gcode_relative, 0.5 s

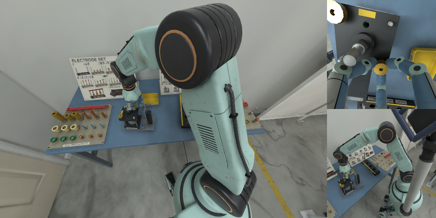R 461 171 1008, 0 1 -100, 70 -72 -1, 18, tips 0 -17 146, 14 9 146, -15 8 146. Base. Head -24 54. Camera 38 181 1520, 53 -24 -81, -41 -91 0

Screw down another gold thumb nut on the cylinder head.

G91 G1 X-1.7 Y1.3 Z0.2 A0.0 B0.0 C40.2 S36.1
M100 (thumb) 0.0 -23.5 7.6
M100 (index) 26.2 10.4 9.7
M100 (middle) -23.6 17.2 9.7
